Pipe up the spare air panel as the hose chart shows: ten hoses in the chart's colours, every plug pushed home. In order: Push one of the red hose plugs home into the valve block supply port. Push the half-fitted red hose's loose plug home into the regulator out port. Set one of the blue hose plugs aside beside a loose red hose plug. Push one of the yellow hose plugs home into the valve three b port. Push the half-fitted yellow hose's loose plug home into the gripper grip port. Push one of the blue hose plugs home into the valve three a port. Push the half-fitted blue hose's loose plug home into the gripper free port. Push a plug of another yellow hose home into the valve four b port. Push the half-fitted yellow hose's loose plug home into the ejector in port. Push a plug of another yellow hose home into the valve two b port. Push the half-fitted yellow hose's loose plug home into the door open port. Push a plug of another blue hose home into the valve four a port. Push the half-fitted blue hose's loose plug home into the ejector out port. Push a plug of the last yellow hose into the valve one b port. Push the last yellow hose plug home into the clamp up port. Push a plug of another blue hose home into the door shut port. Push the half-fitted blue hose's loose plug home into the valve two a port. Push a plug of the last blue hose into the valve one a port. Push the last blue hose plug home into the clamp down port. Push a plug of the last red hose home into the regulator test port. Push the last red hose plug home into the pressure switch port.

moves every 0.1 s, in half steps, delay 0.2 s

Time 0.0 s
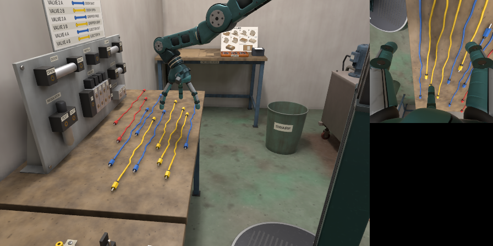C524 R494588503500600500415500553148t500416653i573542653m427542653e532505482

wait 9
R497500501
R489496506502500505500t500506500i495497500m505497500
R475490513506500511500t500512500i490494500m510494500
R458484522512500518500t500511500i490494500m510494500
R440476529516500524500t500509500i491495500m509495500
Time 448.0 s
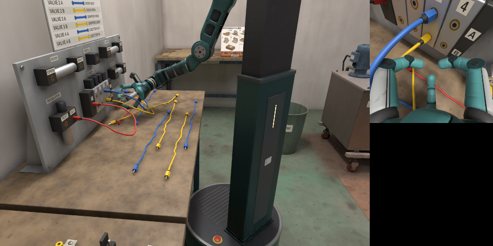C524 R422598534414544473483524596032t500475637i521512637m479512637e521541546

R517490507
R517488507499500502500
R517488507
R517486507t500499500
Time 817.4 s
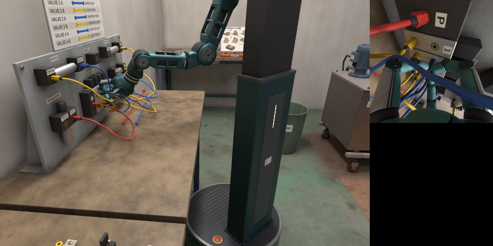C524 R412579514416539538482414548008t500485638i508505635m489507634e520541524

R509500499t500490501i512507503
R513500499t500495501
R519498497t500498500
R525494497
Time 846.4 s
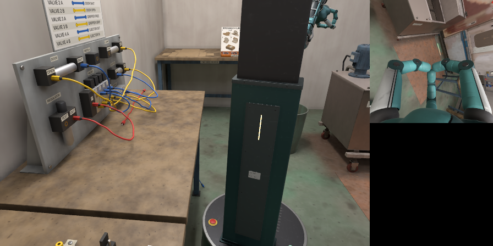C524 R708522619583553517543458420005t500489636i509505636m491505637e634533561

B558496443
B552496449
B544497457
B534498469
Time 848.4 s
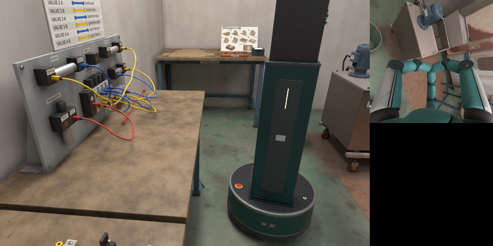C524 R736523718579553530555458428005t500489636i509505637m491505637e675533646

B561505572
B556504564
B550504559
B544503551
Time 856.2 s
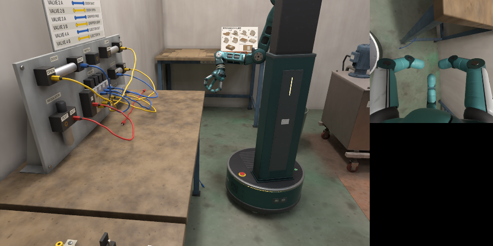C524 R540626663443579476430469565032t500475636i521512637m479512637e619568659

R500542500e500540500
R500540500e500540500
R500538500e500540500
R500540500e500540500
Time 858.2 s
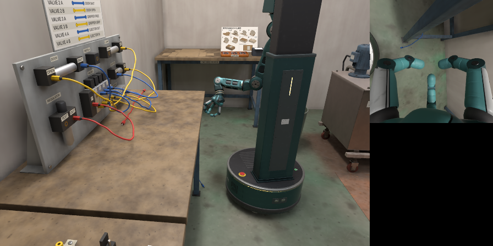C524 R539670663443579476430469565032t500475636i521512637m479512637e619612659

R500540500e498540499
R500542500e498540499
R500538500e500540500
R500538500e500540500
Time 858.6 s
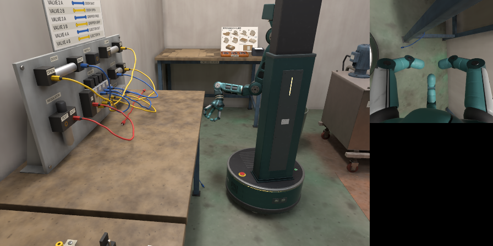C524 R540679663443579476430469565032t500475636i521512637m479512637e619621659

R500540500e500540500
R500540500e500540500
R500540500e498540499
R500540500e498540499
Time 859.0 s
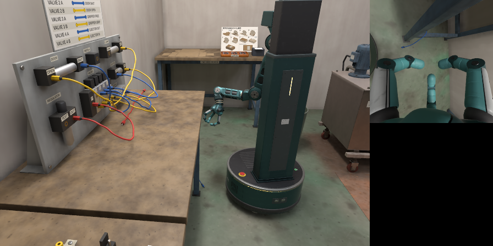C524 R540688663443579476430469565032t500475636i521512637m479512637e619630659

R500540500e500540500
R500538500e500540500
R500540500e500540500
R500540500e500540500
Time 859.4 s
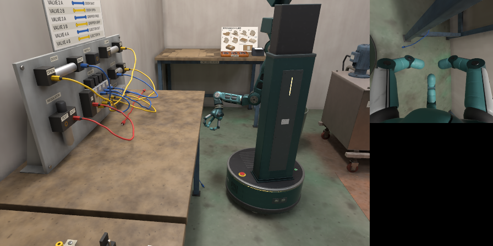C524 R540696663443579476430469565032t500475636i521512637m479512637e619638659

R500538500e500540500
R500534500e500540500
R500528500e500540500
R500522500e500532500
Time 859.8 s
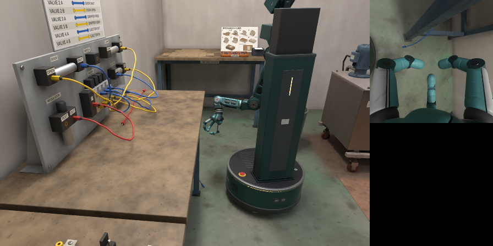C524 R540705663443579476430469565032t500475636i521512637m479512637e619647659

R500516500e500520500
R501510498e500508500
hold
hold
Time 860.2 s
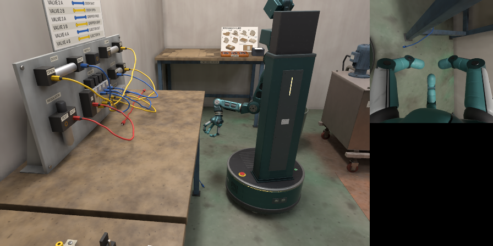C524 R539709663443579476430469565032t500475636i521512637m479512637e619654659

hold
R498502504501504498500
R496504509502510494500
R495508517501518492500
R494510524502526490500
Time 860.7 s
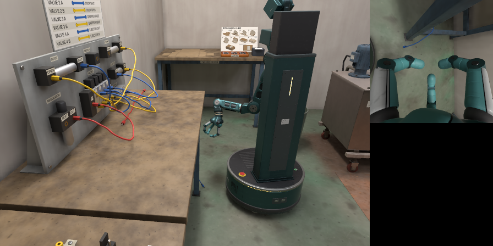C524 R539709663443579477431469565032t500475636i521512637m479512637e619654659

R495512528503530488500
R495512528502532486500
R497510527502532486500
R498510525501532487500
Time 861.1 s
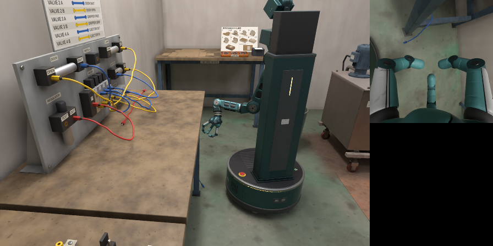C524 R538712668446584488441473576032t500475636i521512637m479512637e618654660

R499510523501534487500
R499510523499534487500
R502508522499532487500
R502508520498532488500
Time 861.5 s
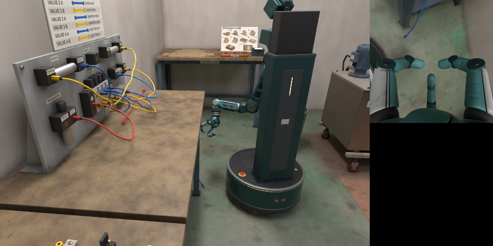C524 R538714674454589501460478589032t500475636i521512637m479512637e617653661

R504508517498532488500
R504508517498534488500
R503508514498534488500
R504506512496532488500
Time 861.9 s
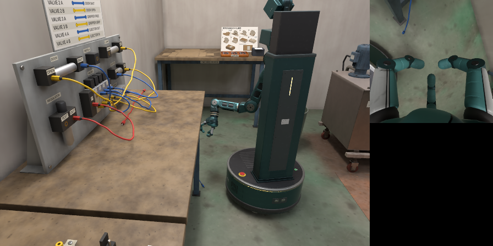C524 R539716679465593510481482596032t500475636i521512637m479512637e615653661

R504504510496532488500
R505504509496532488500
R505506504496532490500
R503504503496534490500
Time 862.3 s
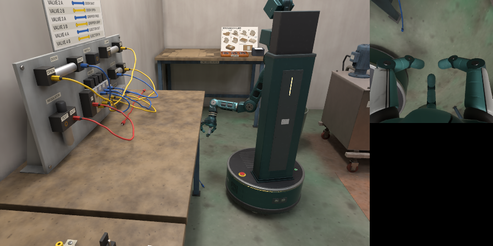C524 R540717682477596516504485599032t500475636i521512637m479512637e613652662

R504504502496534490500
R504502500496532490500
R503502497493532491500
R502502496493532491500
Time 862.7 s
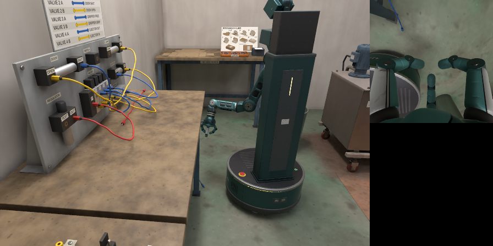C524 R541719683490598517528487595032t500475636i521512637m479512637e612652662

R500502494493532491500
R499502491491532490500
R500502489491534490500
R499500487492534492500
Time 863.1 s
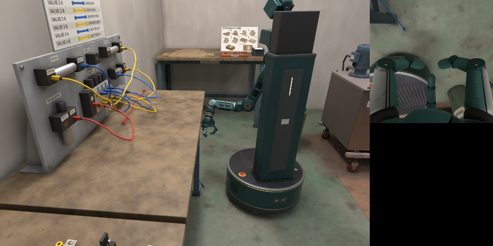C524 R542719682501599513549488586032t500475636i521512637m479512637e610651663

R497498486490532492500
R496498483490532492500
R494498482490532492500
R493498480490532492500
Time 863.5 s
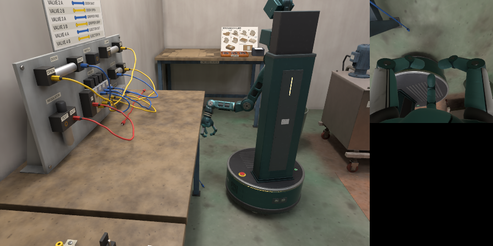C524 R542719679510599505569489572032t500475636i521512637m479512637e608650663

R490496478488532493500
R488496476488532493500
R488496476488532493500
R487496475488532493500
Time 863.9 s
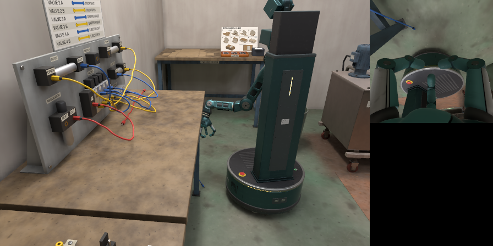C524 R541719674517598493584489554032t500475636i521512637m479512637e606650663

R485494474487532495500
R483494473487530495500
R483494473487528495500
R482492475487528495500
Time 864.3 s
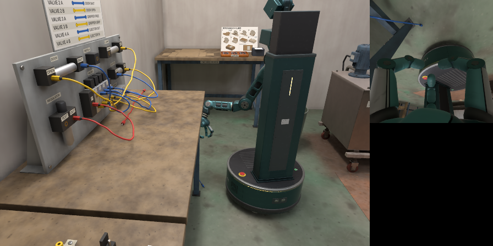C524 R538717668519596480594489533032t500475636i521512637m479512637e604649663

R485492479489524495500
R488494482491518496500
R492498488494512498500
R494498493496508498500
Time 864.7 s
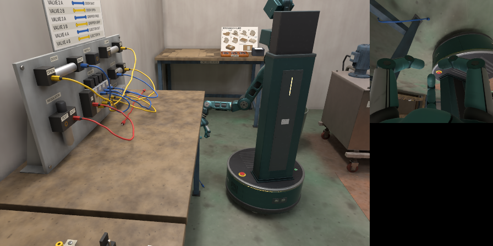C524 R534716662518593467598487514032t500475636i521512637m479512637e603648663

R497498497
hold
hold
hold
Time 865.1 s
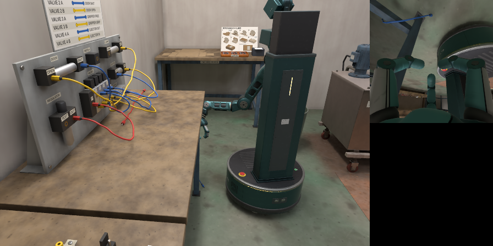C524 R532715660517591463599485508032t500475636i521512637m479512637e602648662

R500504500
R500512500e502512501
R500520500e502524501
R500526500e502530501
R500532500e502534501
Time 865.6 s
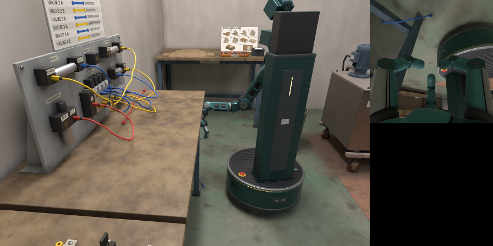C524 R532717660516591463599486508032t500475636i521512637m479512637e602649662

R500538500e500540500
R500546500e500542500
R500552500e499540502
R500550500e499540502
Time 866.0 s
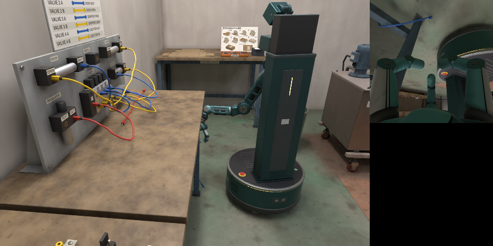C524 R532725660517591463599485508032t500475636i521512637m479512637e602656662

R500544500e500540500
R500538500e502542501
R500540500e502542501
R500540500e502542501
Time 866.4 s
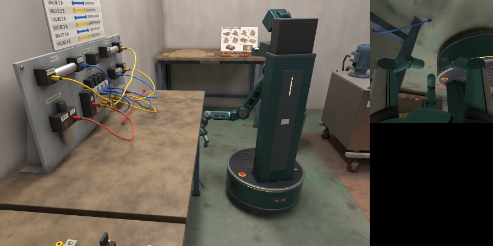C524 R532736660517591463599485508032t500475636i521512637m479512637e602665663

R500540500e500542500
R500542500e500542500
R500542500e500542500
R500542500e500542500
